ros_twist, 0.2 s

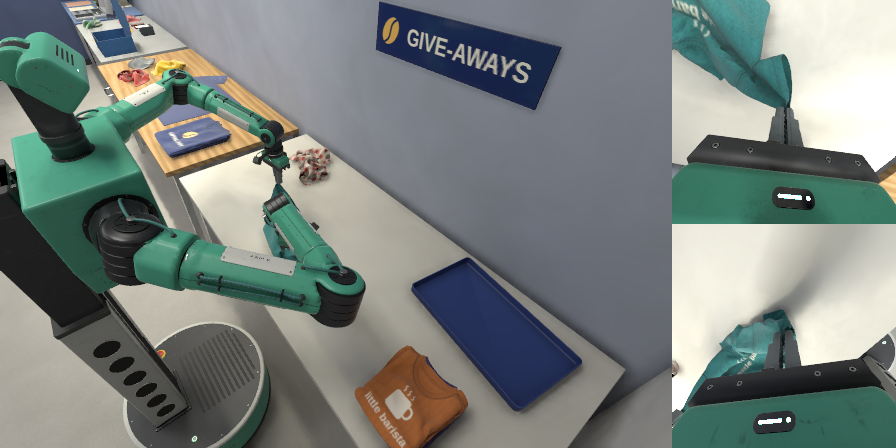R 480 -167 127, 26 1 -97, -74 -63 -21, 4. L 607 178 145, 2 1 -100, -15 99 1, 2. Base. Camera 112 -840 950, 44 58 -69, 79 -61 0

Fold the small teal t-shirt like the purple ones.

right_twist: {linear: {x: 0.088, y: -0.063, z: 0.154}, angular: {x: -0.16, y: 0.01, z: 0.50}}
right_gripper: {position: 0.006}
left_twist: {linear: {x: 0.020, y: -0.016, z: 0.125}, angular: {x: 0.00, y: -0.14, z: -0.07}}
left_gripper: {position: 0.000}
cmd_vel: {linear: {x: 0.000, y: 0.000}, angular: {z: 0.00}}
